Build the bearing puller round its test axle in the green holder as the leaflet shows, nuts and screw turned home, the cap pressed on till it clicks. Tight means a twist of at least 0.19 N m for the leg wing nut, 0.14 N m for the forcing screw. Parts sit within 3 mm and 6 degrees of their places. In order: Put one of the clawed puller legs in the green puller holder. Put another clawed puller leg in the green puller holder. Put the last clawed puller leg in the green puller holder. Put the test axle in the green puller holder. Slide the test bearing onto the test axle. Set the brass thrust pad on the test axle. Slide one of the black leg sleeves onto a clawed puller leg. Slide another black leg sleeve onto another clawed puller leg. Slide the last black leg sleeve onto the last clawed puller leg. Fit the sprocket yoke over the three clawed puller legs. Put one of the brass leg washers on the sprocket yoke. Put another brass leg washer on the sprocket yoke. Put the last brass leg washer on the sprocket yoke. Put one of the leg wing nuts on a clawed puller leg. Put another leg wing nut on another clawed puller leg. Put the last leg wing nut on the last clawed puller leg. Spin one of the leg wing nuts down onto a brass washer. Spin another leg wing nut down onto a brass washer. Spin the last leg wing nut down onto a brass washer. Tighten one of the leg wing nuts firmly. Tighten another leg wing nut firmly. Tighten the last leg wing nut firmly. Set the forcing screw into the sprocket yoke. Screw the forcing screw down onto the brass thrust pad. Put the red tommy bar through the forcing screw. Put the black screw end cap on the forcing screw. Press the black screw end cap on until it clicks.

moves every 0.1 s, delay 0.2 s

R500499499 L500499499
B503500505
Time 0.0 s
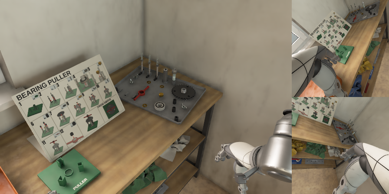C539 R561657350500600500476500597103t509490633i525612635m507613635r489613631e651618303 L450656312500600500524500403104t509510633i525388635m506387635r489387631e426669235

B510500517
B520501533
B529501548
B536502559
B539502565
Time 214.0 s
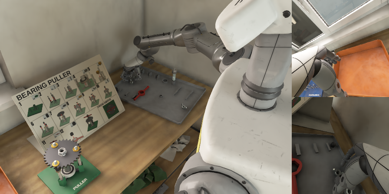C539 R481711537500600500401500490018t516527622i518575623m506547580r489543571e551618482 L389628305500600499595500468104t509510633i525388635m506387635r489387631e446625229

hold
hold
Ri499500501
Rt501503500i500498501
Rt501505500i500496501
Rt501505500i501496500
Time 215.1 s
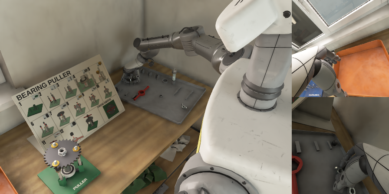C539 R480712537500600500401500490006t517535622i519568623m507547580r489543571e551619482 L389628305500600500595500468104t509510633i525388635m506387635r489387631e446625229

Rt500502499i500498499
Rt500504498i500496498m500500498r500500498
Rt500507497i501493497m500500496r500500497
Rt500507498r500500497
Rt500507498m500500497r500500497
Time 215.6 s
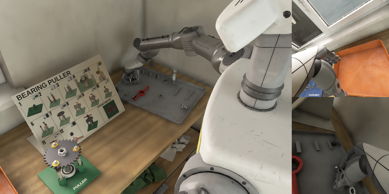C539 R480712537500600500401500490004t517537622i518567623m507547578r489543569e551619482 L389628305500600499595500468104t509510633i525388635m506387635r489387631e446625229

Rt500507498m500500497r500500497
R502497499t500506498m500500497r500500497
R502491499t500505499i501495499m500500497r500500497
R501483496500499500500t500505499m500500497r500501497e505484504
R502475487500497500500t500504498m500500497r500501497
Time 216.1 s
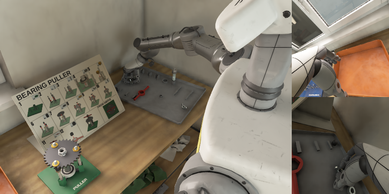C539 R481711537500600500401500490003t518537622i519567623m507547573r490543565e552618482 L389628306500600499595500468104t509510633i525388635m506387635r489387631e446625229

R505473475501496500500t500505498m500500497
R508477462500494500500t500504498m500501498r500501498
R510482452499493500500t500504499i500496498r499502499
R510487448499493500500t500504499
R509489446499493500500e517473501 Le499500501
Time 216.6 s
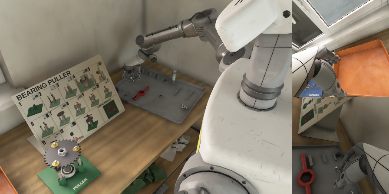C539 R484699521500600501402500481004t517537622i519567623m507548569r489545561e567600487 L389628305500600499595500468104t509510633i525388635m506387635r489387631e446625229

R509490447499493500500t500504499e513475499
R509490447499493500500t500504499e510479499
R509490447499493500500t500504499
R509490447500493500500t500504499m500500501r500500501
R507490447500493500500
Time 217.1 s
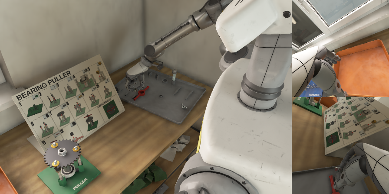C539 R489694493500600501405500469004t517537622i518567623m507548569r489546561e576586486 L389628305500600499595499468104t509510633i525388635m506387635r489387631e446625229

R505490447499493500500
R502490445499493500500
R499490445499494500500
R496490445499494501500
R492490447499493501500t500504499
